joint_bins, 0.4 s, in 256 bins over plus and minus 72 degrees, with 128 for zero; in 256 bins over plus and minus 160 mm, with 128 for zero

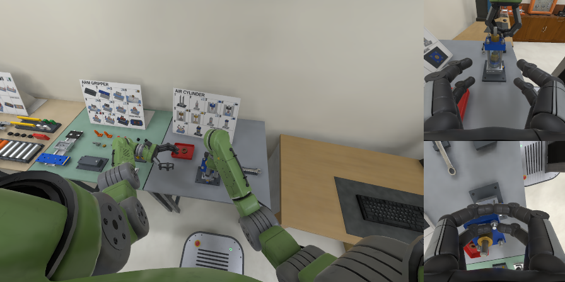R joints -34 1 34 79 117 151 -13, 430 41 148, 0 0 -100, -96 26 0, 0, tips 18 -6 129, 18 5 130, -18 11 131, -18 -12 131. L joints 39 19 35 15 134 -164 41, 461 259 160, 0 -97 -26, -100 0 0, 72, tips 18 44 147, 18 -44 147, -18 -43 147, -18 44 146. Torso joints 829. Base. Camera 106 13 846, 58 8 -81, 14 -99 0

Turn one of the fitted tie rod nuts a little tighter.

127 130 122 133 124 133 160 0 129 134 122 128 120 119 128 119 118 128 137 118 128 128 128 128 128 128 128 145 128 128 128 128 128 128 128 128 128 128 128 128 128 128 128 128
